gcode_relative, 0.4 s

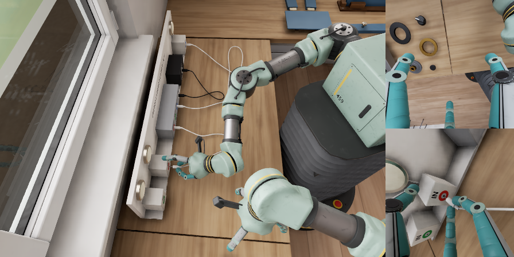R 695 -50 774, 66 -41 -62, -53 33 -78, 50, tips 0 -73 147, 15 5 149, -7 7 148. L 561 244 991, 0 0 -100, 0 -100 0, 142, tips 0 82 147, 71 -41 147, -71 -41 147. Base. Camera 716 338 1690, -11 -50 -86, -96 29 -4

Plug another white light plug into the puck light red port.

T1 G91 G1 X3.2 Y-1.3 Z-0.3 A0.4 B0.6 C0.0 S34.6
